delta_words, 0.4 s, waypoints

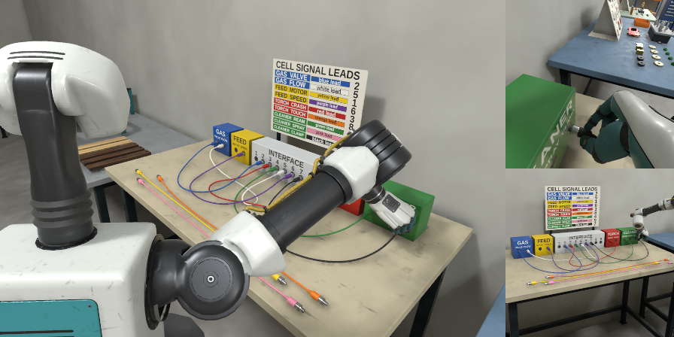R 425 532 775, 37 87 34, 66 1 -75, 0, tips 14 36 124, 16 59 125, 7 44 66, -9 40 59, -21 39 53. Base. Camera 587, 0 42 91, 100 -1 0

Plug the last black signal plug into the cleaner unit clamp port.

R right 4 away 2 cw 2 close 1t507534483i507465481m500501496r500501498l500501498 B500500500
